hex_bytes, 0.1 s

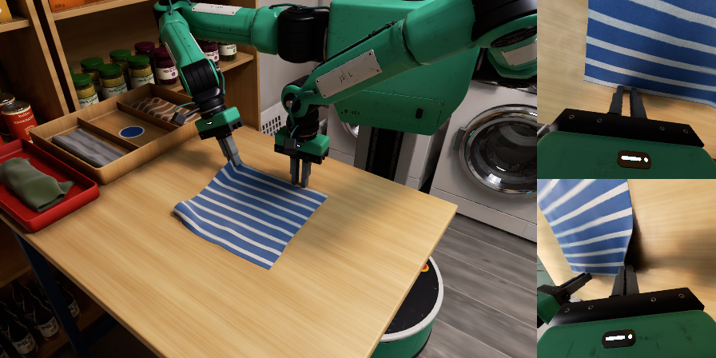R -86 520 805, 35 88 -31, -73 47 50, 2. L 68 537 747, 0 100 0, -87 0 49, 13. Base. Camera 551, 0 58 81, 100 1 0

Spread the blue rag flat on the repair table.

7FD8107F7800800800D64800800800800800800E0D800800800
